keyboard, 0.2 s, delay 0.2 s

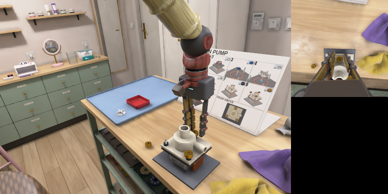R 127 365 512, 1 100 1, 69 0 -72, 31. Camera 466, -4 42 91, 99 11 0

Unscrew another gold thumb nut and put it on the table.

> r1 s2 e16 x14
